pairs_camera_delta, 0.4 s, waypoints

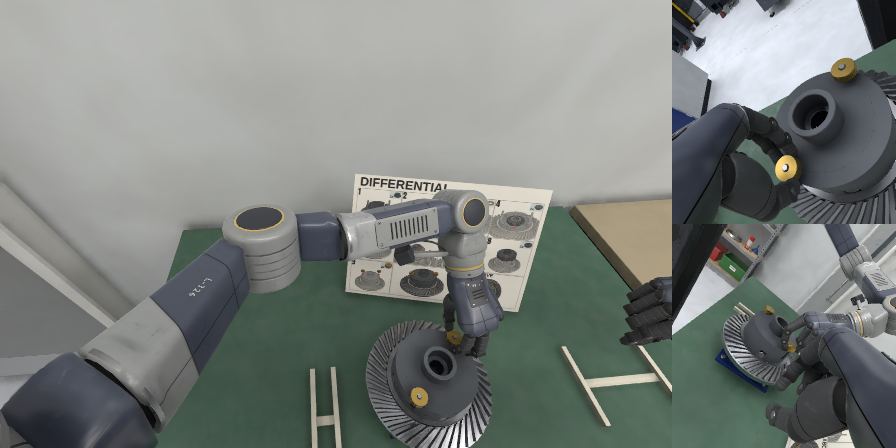R 465 178 479, -33 65 68, -94 -13 -32, 5, tips 15 32 124, 16 61 125, 7 43 74, -10 41 66, -21 39 60. L 214 200 563, 1 67 74, -31 -70 64, 20, tips 14 -33 123, 25 -68 126, 6 -69 126, -10 -41 58, -22 -40 52. Base. Camera 704, 0 -67 -74

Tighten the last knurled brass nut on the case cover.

R: position x=+1 y=+1 z=+0 thumb thumb_x=+0 thumb_y=+0 thumb_z=+0 index index_x=-1 index_y=+0 index_z=+0 middle middle_x=+0 middle_y=+0 middle_z=+0 ring ring_x=+0 ring_y=+0 ring_z=+0 little little_x=+0 little_y=+0 little_z=+0 | L: position x=+3 y=+3 z=-1 rotation rx=+0.2 ry=-14.8 rz=-16.1 grip=+14 thumb thumb_x=+1 thumb_y=+11 thumb_z=+1 index index_x=-1 index_y=-6 index_z=+0 middle middle_x=+0 middle_y=-6 middle_z=+0 ring ring_x=+0 ring_y=+0 ring_z=+3 little little_x=+0 little_y=+1 little_z=+4 | base forward=+0 left=+0 turn_left=+0.0
